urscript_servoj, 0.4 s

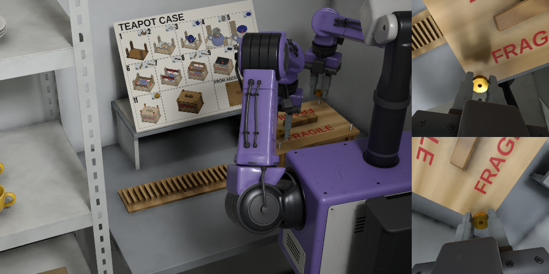R joints 116 12 48 50 -17 -100 -82, 650 -166 205, 0 0 -100, 67 74 0, 25. L joints 150 -10 29 90 12 -69 25, 489 17 198, 0 0 -100, -46 -89 0, 24. Torso joints 729. Base. Camera -871 628 1133, 80 -24 -54, -28 -96 1
servoj([2.0315, 0.2172, 0.8421, 0.8687, -0.2897, -1.7439, -1.4316]) # right
rq_move(187) # right
servoj([2.6120, -0.1805, 0.5001, 1.5698, 0.2094, -1.2112, 0.4421]) # left
rq_move(189) # left
set_torso([0.729])
set_base([0.000, 0.000, 0.0000])

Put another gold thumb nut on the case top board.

servoj([1.9986, 0.2028, 0.8401, 0.8188, -0.2947, -1.7416, -1.4594]) # right
rq_move(255) # right
servoj([2.6090, -0.1812, 0.5013, 1.5692, 0.2074, -1.2083, 0.4422]) # left
rq_move(255) # left
